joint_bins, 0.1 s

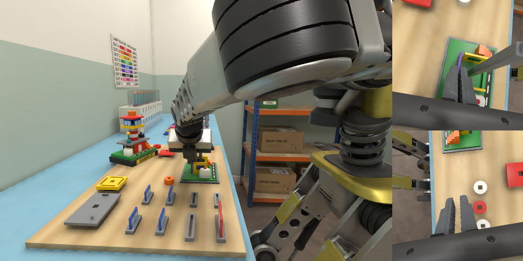R joints 88 72 -93 111 -65 72 -66, 380 -232 126, -8 49 -87, 98 17 0, 10. L joints 86 36 -107 107 -83 37 -25, 408 -4 61, 2 -62 -79, -100 -3 0, 3. Torso joints 379. Base. Camera 349 543 274, 8 -97 -22, -100 -8 0

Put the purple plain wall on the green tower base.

128 128 128 128 128 128 128 24 128 128 128 128 128 128 128 41 128 128 128 128
